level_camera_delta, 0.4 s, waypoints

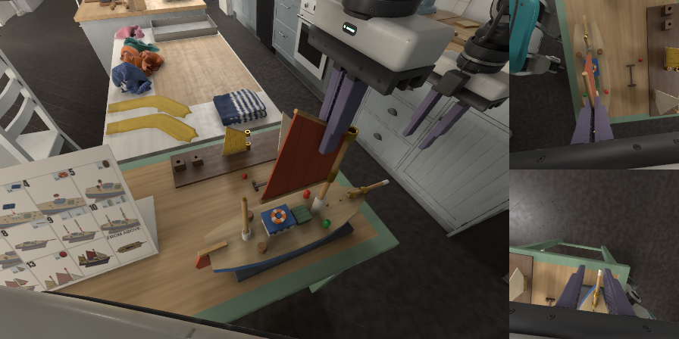R 382 333 370, -1 100 1, 37 1 -93, 36. L 108 220 234, -2 100 0, -37 0 93, 3. Base. Head 9 51. Camera 571, 0 77 63, 100 0 0

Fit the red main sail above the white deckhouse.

R500500500 L500516500500500501498
